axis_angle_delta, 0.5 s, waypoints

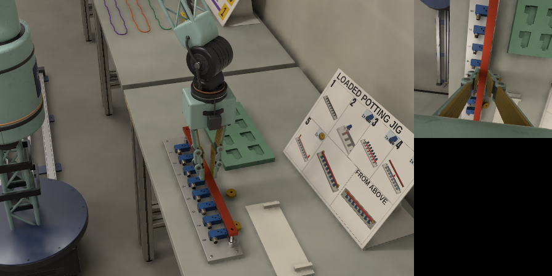R 549 -664 933, 0 -2 -100, 100 -1 0, 21. Base. Camera 179 -1823 1957, 24 76 -60, 96 -29 2

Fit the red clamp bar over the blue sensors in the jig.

position: 0.0 0.0 -0.4; rotation: -0.81 -0.58 0.01 0.1; gripper: 0.8
base: 0.0 0.0 0.0
